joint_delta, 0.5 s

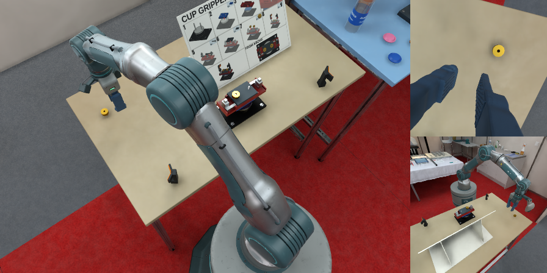R joints -26 41 75 -1 64 105, 618 282 97, -1 -1 -100, 98 19 -1, 33. Torso joints 125. Base. Camera -38 216 991, 42 -16 -89, -36 -93 0

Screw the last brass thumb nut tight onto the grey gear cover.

R470615371503505500500 B500500500
